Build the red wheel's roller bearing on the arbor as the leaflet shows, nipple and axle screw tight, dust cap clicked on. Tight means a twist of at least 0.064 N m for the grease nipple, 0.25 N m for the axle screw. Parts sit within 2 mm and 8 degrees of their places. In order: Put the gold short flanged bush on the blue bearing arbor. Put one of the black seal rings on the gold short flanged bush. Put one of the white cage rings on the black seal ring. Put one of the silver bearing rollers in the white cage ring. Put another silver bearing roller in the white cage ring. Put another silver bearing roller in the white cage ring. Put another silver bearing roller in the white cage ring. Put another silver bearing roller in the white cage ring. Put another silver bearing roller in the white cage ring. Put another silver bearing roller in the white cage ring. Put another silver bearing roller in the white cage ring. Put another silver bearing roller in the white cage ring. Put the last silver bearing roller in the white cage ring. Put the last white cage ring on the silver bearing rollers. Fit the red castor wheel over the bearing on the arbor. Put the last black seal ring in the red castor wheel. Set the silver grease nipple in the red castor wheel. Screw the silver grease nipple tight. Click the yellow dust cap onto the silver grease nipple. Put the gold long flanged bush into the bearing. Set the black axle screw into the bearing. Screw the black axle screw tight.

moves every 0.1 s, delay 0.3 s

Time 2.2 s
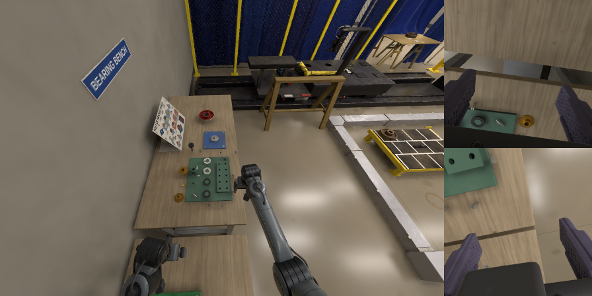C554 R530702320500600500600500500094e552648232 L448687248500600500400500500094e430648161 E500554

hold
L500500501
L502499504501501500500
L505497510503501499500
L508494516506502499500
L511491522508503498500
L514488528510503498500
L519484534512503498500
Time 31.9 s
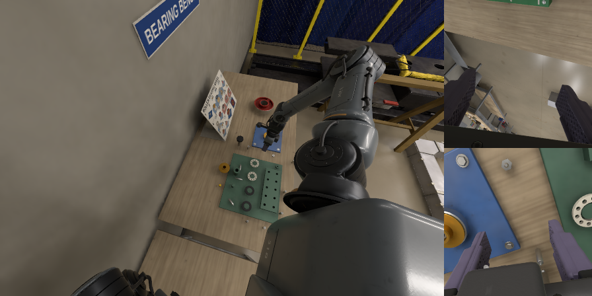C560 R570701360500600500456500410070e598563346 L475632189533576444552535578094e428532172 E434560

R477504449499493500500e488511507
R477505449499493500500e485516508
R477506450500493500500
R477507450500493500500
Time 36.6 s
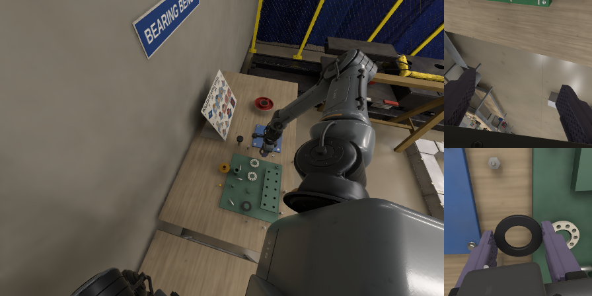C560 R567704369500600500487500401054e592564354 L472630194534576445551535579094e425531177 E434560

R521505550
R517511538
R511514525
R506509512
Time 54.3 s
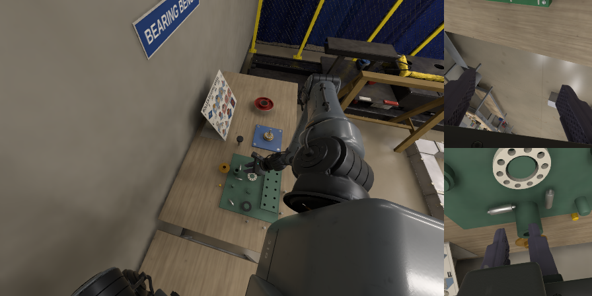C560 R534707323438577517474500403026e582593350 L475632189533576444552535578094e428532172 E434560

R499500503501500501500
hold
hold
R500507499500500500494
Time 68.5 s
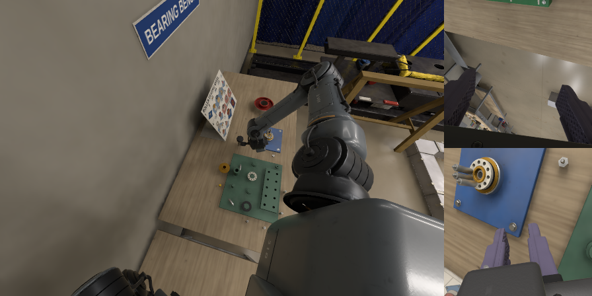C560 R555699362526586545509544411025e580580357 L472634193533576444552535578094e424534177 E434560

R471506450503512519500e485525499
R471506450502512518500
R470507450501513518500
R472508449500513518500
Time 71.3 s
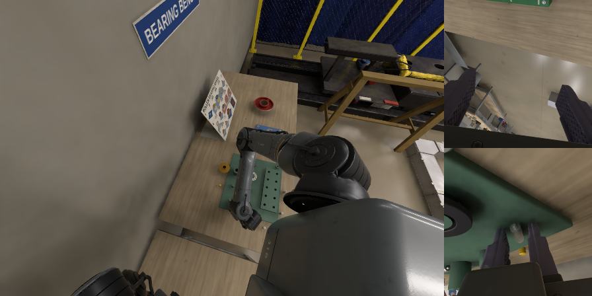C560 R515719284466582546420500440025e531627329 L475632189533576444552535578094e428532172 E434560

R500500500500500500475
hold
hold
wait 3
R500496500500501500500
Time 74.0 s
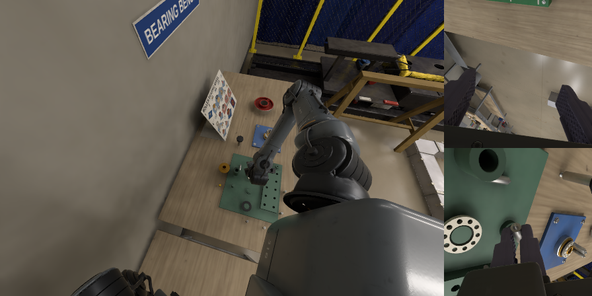C560 R546701337504579562487439578010e576590352 L475632189533576444552535578094e428532172 E434560

R515496526504520510500e517492497
R513496528505521512500e510492498
R518496531506525514500
R521495535508528516500
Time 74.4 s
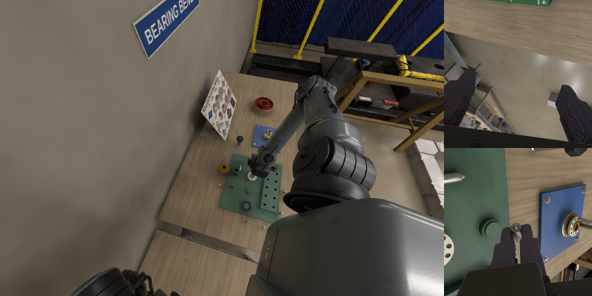C560 R549701351510577563517436575010e582587355 L470633195533576444553535578094e422534179 E434560

R521495536509529517500
R521496535509528517500
R521496535510528518500
R520496535511527518500
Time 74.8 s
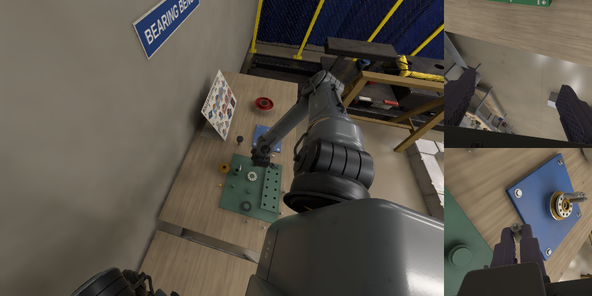C560 R560697361518573566557438553010e587581351 L475632189533576444552535578094e428532172 E434560

R519497534512527518500
R517497529511523516500
R511498518508515510500
R506499510505509506500
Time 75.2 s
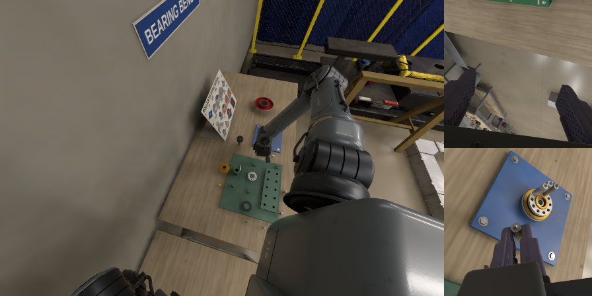C560 R570696378528567569589455508010e587578351 L475632189533576444552535578094e428532172 E434560

R503500507504506505500
R504499507503505504500
R504500507503506504500
R504500507504506505500
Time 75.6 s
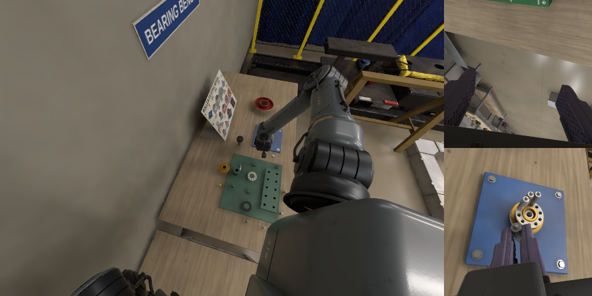C560 R572695383531564570593464492010e587578351 L475632189533576444552535578094e428532172 E434560

R504500507504506505500
R504500507503506504500e504503498
R502501505503505504500e510505495
R504501505503505504500e511505494
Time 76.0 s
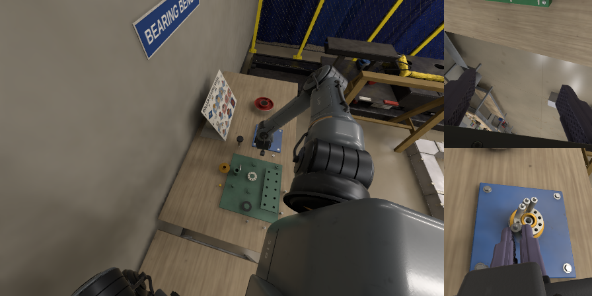C560 R574695386533563571594471482010e587579351 L475632189533576444552535578094e428532172 E434560

R505499507504506505500e512503494
R504499507504506505500e510503495
R503500506504505504500e507505495
R503500506504505504500e507504496
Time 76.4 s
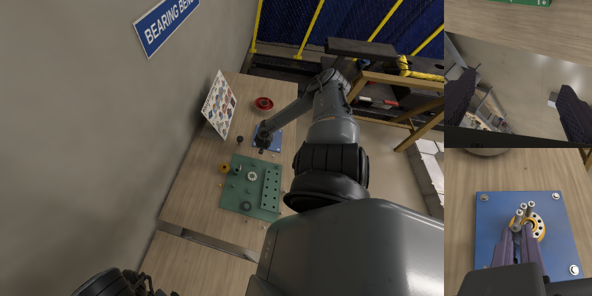C560 R572694395535562571594479473010e587579355 L472630194534576445551535579094e425531177 E434560

R503500506504505505500e507504495
R503500506504505504500e507505495
R503502505504506505500e508508493
R503507506506509507500e512516489
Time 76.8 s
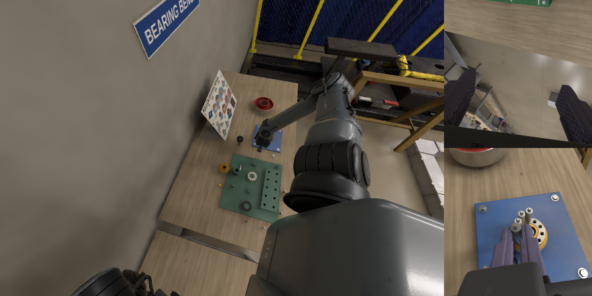C560 R576697396537560571592486463010e592584351 L470633195532576444553535577094e423534179 E434560

R504514505507510508500e513524485
R501522502505506506500e509525486
R500524500502501502500e503523489
R499515500
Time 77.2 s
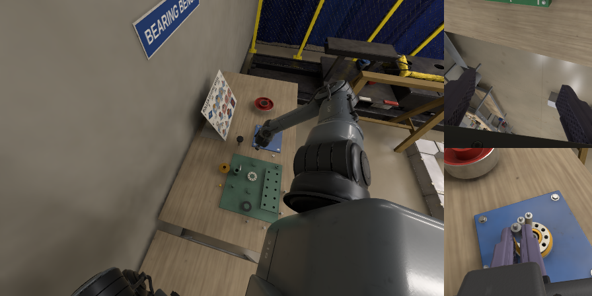C560 R579699394540558571588498452010e599590342 L475632189533576444552535578094e428532172 E434560

hold
hold
hold
R502502500
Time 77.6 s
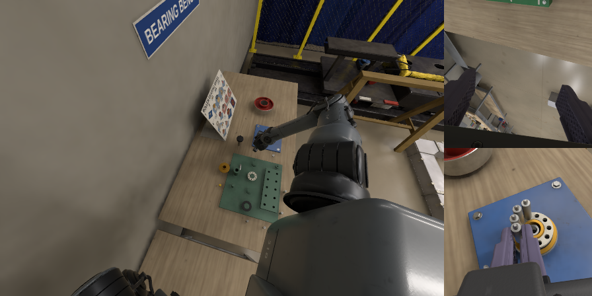C560 R575704400539557572588500452010e596595345 L472630194534576444551535579094e425531177 E434560

R503503502499500500500
R502504502e504505495
R501504501e504507494
R501505499e501506496
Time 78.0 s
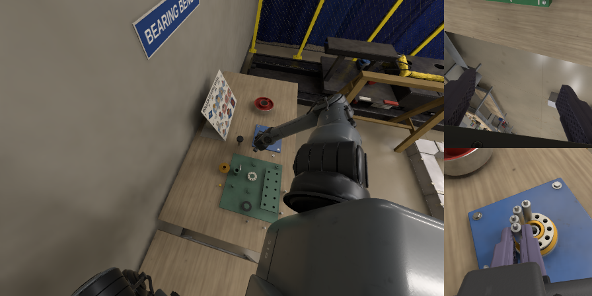C560 R575705400539558572588500452010e596595345 L472630194534576444551535579094e425531177 E434560

R499504500e500506497
R500503500
hold
hold
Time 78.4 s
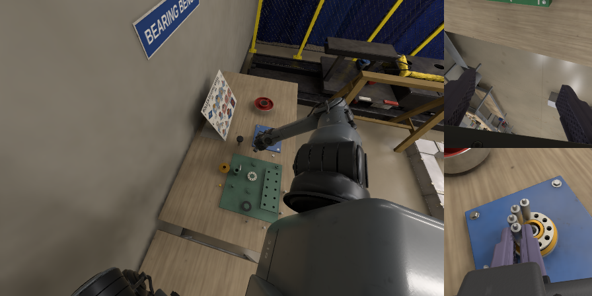C560 R578710399541558571587500450010e599600341 L470633195532576444553535577094e422534179 E434560

hold
R500500500500500500515
hold
hold
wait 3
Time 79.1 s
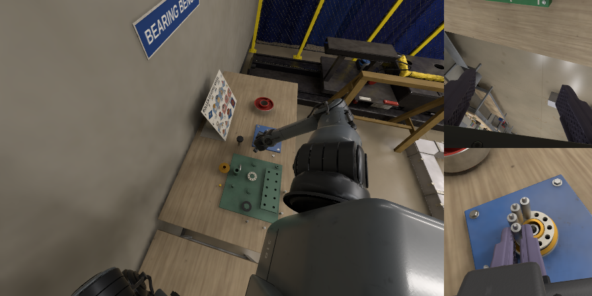C560 R576710399539558571588500452011e598601341 L472634193533576444552535578094e424534177 E434560

R500493500
R500479500e513488496
R497475497496500501500
R493481491489500502500e524493483
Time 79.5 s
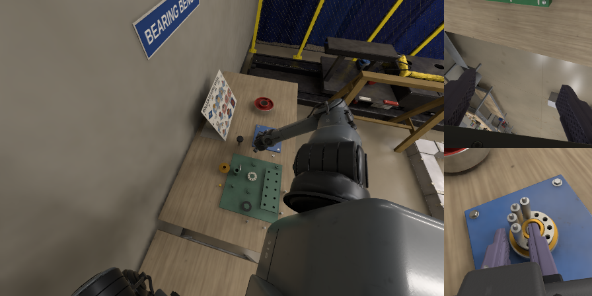C560 R576709399540558571587500452025e599600342 L472634193533576444552535578094e424534177 E434560

R488486487484499504500e524505475
R486489484481499505500e522519468
R482494477478499506500e511537464
R476499471476498507500e495547469
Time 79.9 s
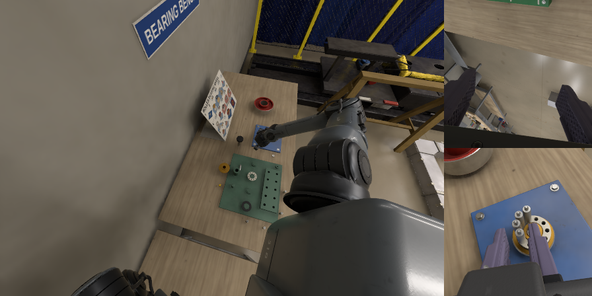C560 R577699392537567565588497452025e612596330 L475632189533576444552535578094e428532172 E434560

R469504465473497508500e480541489
R464507459469497510500e473520514
R462508455467497511500e474498530
R462509453466497511500e476485536
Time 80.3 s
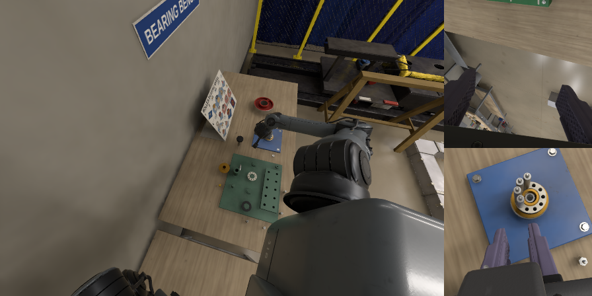C560 R566697378526590534591490459025e611612318 L475632189533576444552535578094e428532172 E434560

R462511453465496512500e475486533
R462512454466496513500e472495526
R463513455466497514500e468503520
R464515457466497515500e461508518
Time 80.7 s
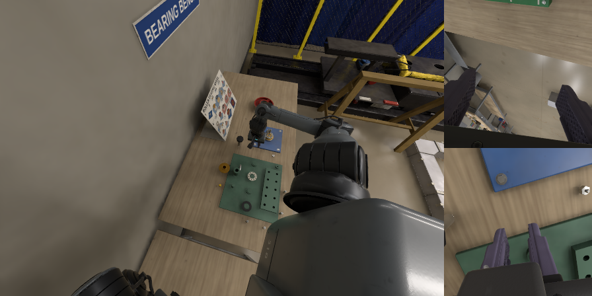C560 R552700361511599493594487469025e601609331 L475632189533576444552535578094e428532172 E434560

R471514466471497513500e459509516
R480513478478498511500e460508513
R488511487483499509500e463505510
R494506495491500505500e477502506
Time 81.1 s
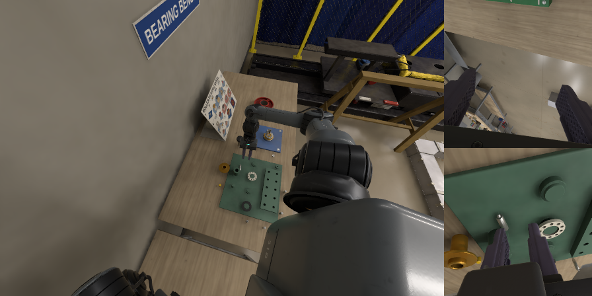C560 R535707340492581443598495480025e585612339 L475632189533576444552535578094e428532172 E434560

hold
hold
hold
R500507501
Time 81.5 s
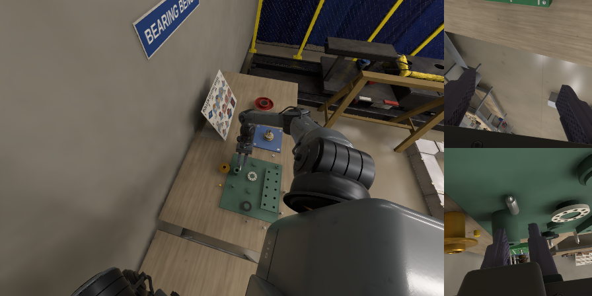C560 R528709342486570430598500481025e571612348 L472630194534576444551535579094e425531177 E434560

R500513502e487503501
R499515501e485502503
R500515502e486503502
R500512501e488504500
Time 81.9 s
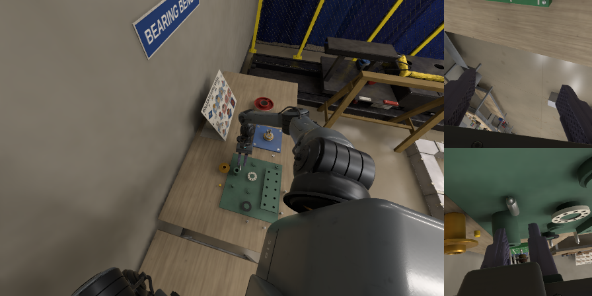C560 R532712337486571430598500481025e572614342 L475632189533576444552535578094e428532172 E434560

R500509500e492502500
Re496501500
hold
hold
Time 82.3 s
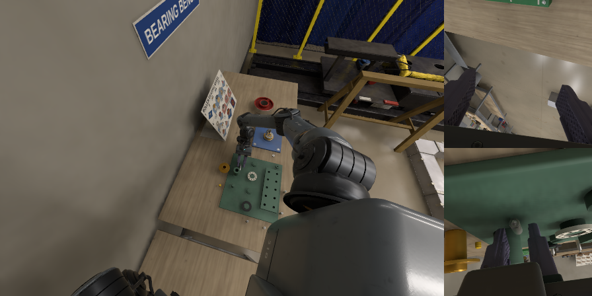C560 R532718337486570430598500481025e567615342 L475632189533576444552535578094e428532172 E434560

hold
R500500500500500500475
hold
hold
hold
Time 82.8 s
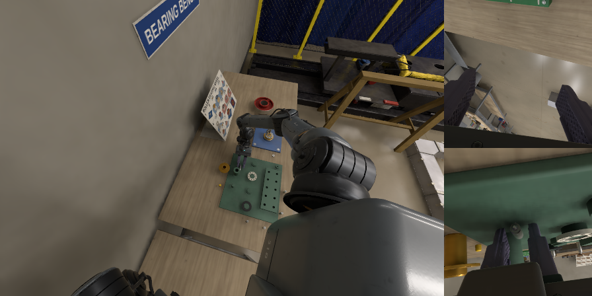C560 R532718337486571431598500481025e567615342 L475632189533576444552535578094e428532172 E434560

hold
hold
R500496500
R500488501e512487506
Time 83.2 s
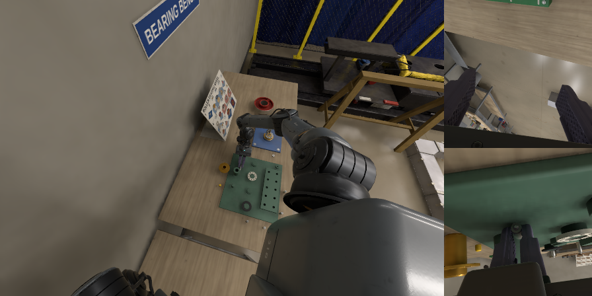C560 R532718337486571431598500481010e567615342 L475632189533576444552535578094e428532172 E434560

R500476501e520474512
R500464500500500500500e526465514
R506464506506499501500e533453514
R515473515516498503500e536434515
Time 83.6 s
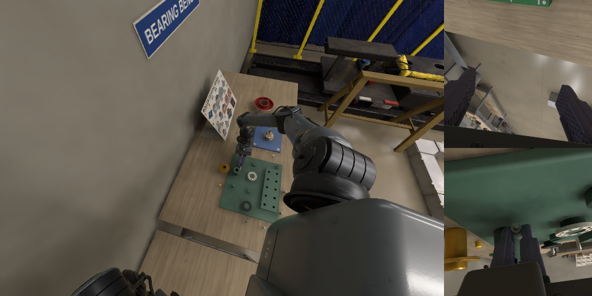C560 R528709343487571431598500481010e568608351 L472630194534576444551535579094e425531177 E434560

R521479521523497505500e526419515
R525483527526495506500e509414511
R530486534529494506500e493421508
R536489539531494506500
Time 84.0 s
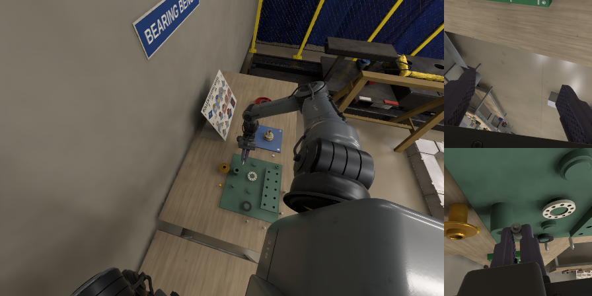C560 R539699344486586451599509487010e585582351 L475632189534576444552535578094e428532172 E434560

R540491542533494505500
R540492545534494503500
R541494545534493502500
R542497545534493501500
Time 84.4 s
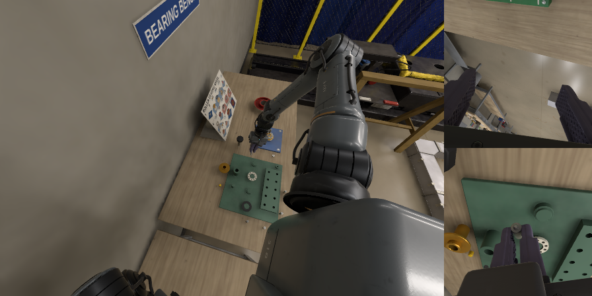C560 R554695361481598493598519503010e582554353 L475632189533576444552535578094e428532172 E434560

R542498544534493499500
R539500542534494498500
R536504538534495497500
R526512527528496497500
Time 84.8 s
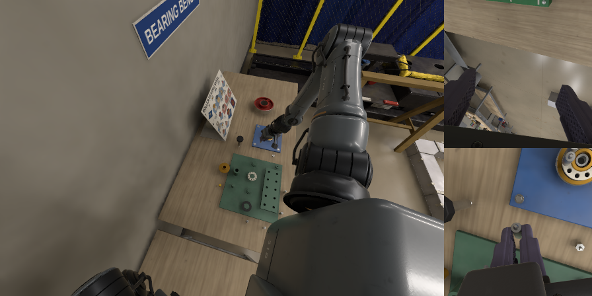C560 R571693380479590539597513521010e583553352 L475632189533576444552535578094e428532172 E434560

R516519514519497497500
R508524506511499498500
R503526502
R500518501
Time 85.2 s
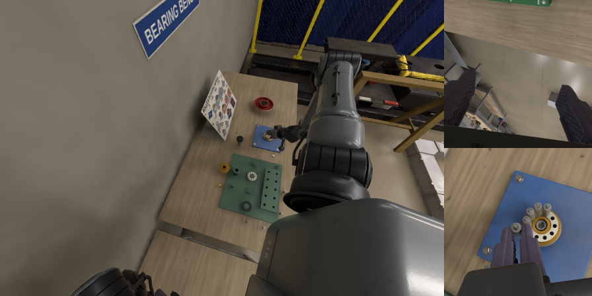C560 R580697389479573565596502529010e589571351 L475632189533576444552535578094e428532172 E434560

hold
R501501501
hold
hold
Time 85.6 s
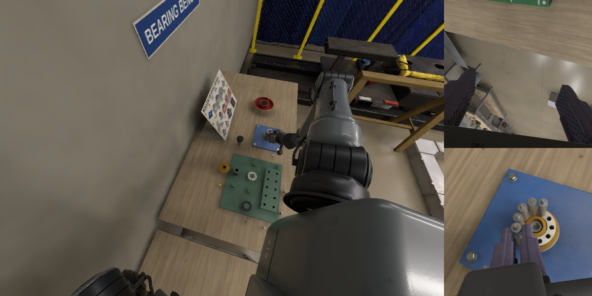C560 R577703396479571568596500529010e588578355 L472630194534576444551535579094e425531177 E434560

R501501501
R502503503
R501505503
R500505501
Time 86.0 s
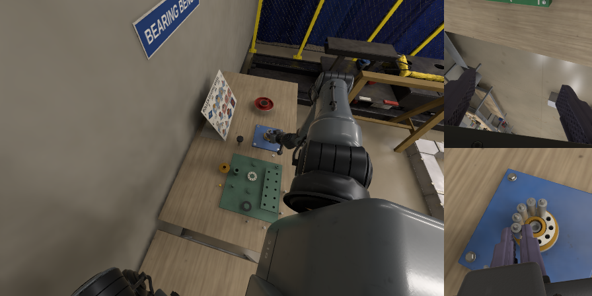C560 R578704396479571568596500529010e588578355 L472630194534576444551535579094e425531177 E434560

R500505500
R500505500
hold
hold
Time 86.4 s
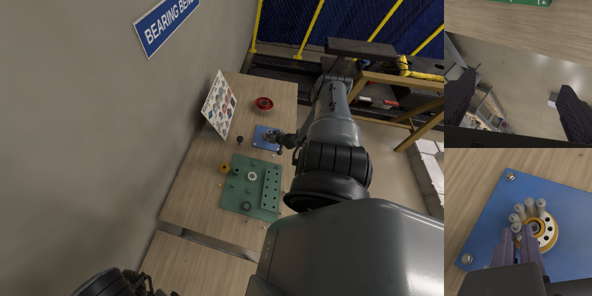C560 R582708391479571568596500529010e592582348 L475632189533576444552535578094e428532172 E434560

R500501500499500500515
hold
R500501499500500500500
hold
hold
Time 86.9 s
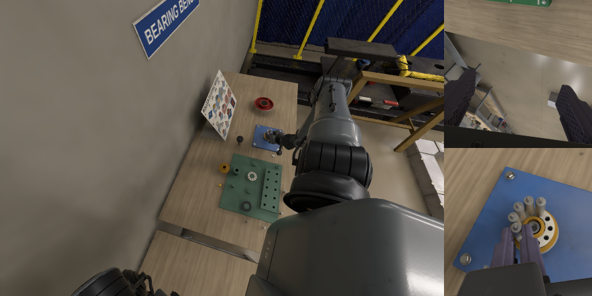C560 R582708391479571568596501529010e592582348 L475632189533576444552535578094e428532172 E434560

hold
R500498501
R500489500
R501478498499500500500
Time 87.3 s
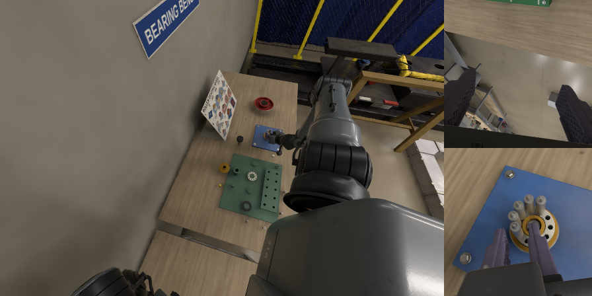C560 R582708390479571568596500529025e592583348 L475632189533576444552535578094e428532172 E434560

R503476482494501499500
R505481462488503499500
R506489448486504499500
R508497443486503499500
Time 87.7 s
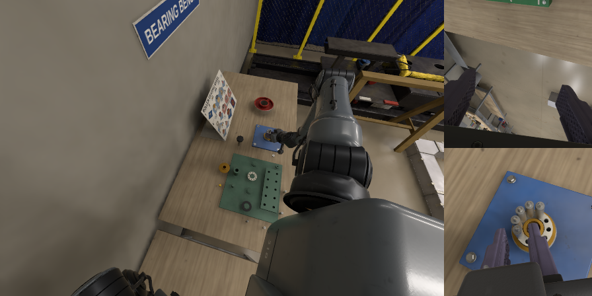C560 R578699393480573565596501529025e587572356 L472630194534576445551535579094e425531177 E434560

R508501441487503498500
R508503441487503498500
R507504442488503498500
R508505442488504498500
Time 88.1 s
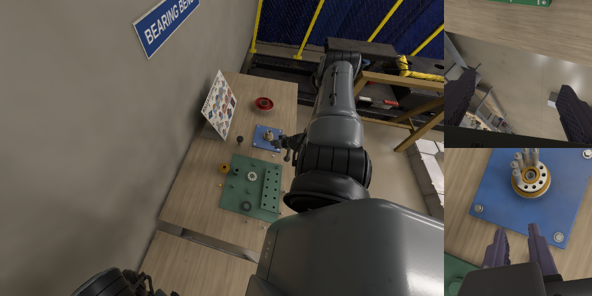C560 R586698360486587547598504522025e588566352 L475632189533576444552535578094e428532172 E434560

R508505442488504498500
R508506442488503498500
R508507442488503498500
R507508442487504498500
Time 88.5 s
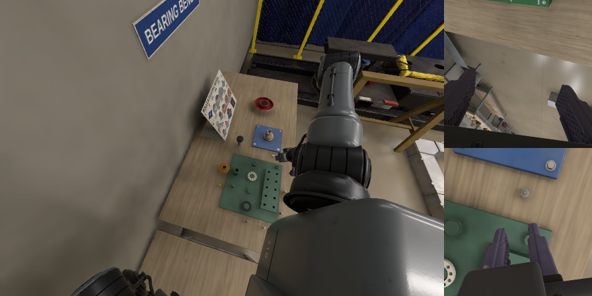C560 R589699337490594534599504516025e589568351 L475632189533576444552535578094e428532172 E434560

R507510442487504497500
R508511443487504497500
R507512451487504497500
R505513463489504496500
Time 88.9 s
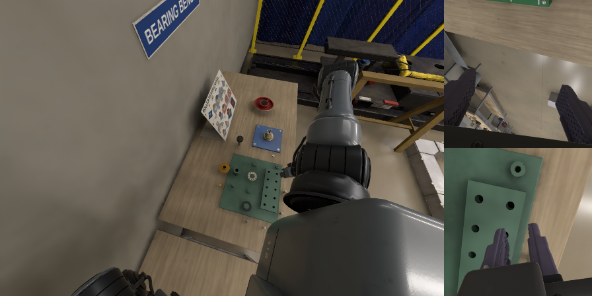C560 R588702318495599516599503510025e589574355 L472630194534576444551535579094e425531177 E434560

R502509480493502497500
hold
R500500500
hold
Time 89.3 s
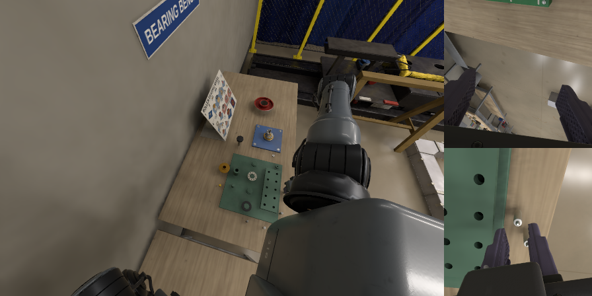C560 R594708295500600500600500504025e595581347 L475632189533576444552535578094e428532172 E434560

R500501500
R500506501
R499512502500501501500
R499515501
